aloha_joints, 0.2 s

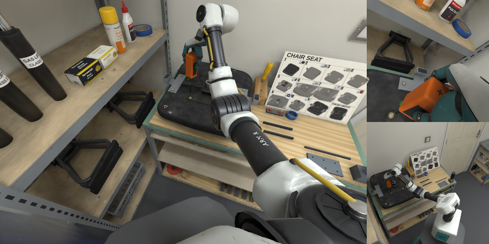R joints 63 13 67 30 -96 -26, 662 -287 299, 1 3 -100, 88 47 2, 36, tips 19 19 124, 25 71 126, 6 70 125, -11 43 56, -22 42 51. Torso joints 381. Base. Head -20 50. Camera 75 -31 677, 59 -22 -78, -34 -94 0
[1.095, 0.235, 1.165, 0.516, -1.672, -0.452, 0.37, 0.019, 0.019, 0.124, 0.025, 0.071, 0.126, 0.006, 0.070, 0.125, -0.011, 0.043, 0.056, -0.022, 0.042, 0.051, 0.381, 0.000, 0.000, 0.000, -0.348, 0.873]

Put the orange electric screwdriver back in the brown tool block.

[1.096, 0.236, 1.166, 0.518, -1.674, -0.451, 0.22, 0.019, 0.054, 0.113, 0.022, 0.053, 0.121, 0.005, 0.054, 0.119, -0.011, 0.043, 0.056, -0.021, 0.041, 0.052, 0.381, 0.000, 0.000, 0.000, -0.347, 0.873]
